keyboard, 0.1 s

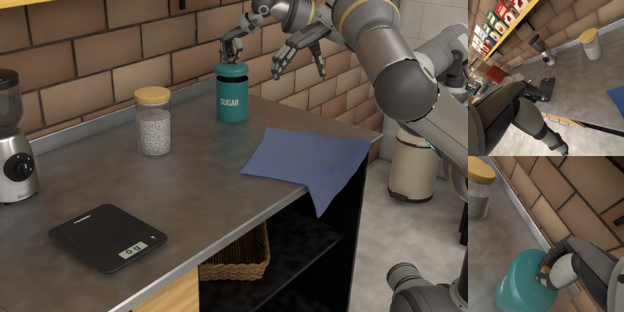R -7 499 1670, 0 100 0, -94 0 33, 8, tips 13 27 104, 18 45 105, 3 49 105, -10 42 103, -23 43 92. L 140 359 1113, 0 100 0, 100 0 7, 81, tips 13 10 103, 18 -89 104, 3 -90 105, -11 -90 102, -24 -88 86. Camera 1093, 0 45 89, 100 -1 0

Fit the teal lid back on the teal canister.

R> w2 x8
